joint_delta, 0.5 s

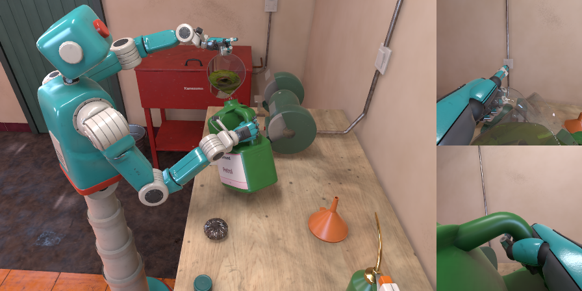R joints 15 8 24 112 30 -31 36, 428 -271 1157, 91 36 -21, 42 -76 50, 0, tips 24 43 67, 13 23 47, 4 22 47, -6 19 44, -14 19 43. L joints 105 4 -86 41 124 -34 29, 491 -98 1294, -2 -85 -53, -96 16 -22, 0, tips 42 -63 52, 14 -25 42, 3 -25 40, -8 -25 38, -19 -29 37. Torso joints 491. Camera -166 -793 1657, 52 61 -60, 75 -66 -1

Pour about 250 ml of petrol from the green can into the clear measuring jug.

R502499503504496489504500t499504498i502507488m500507490r499509491l500509486 L503501498501500497504500t500500500i501498497m501497496r500498497l500499500
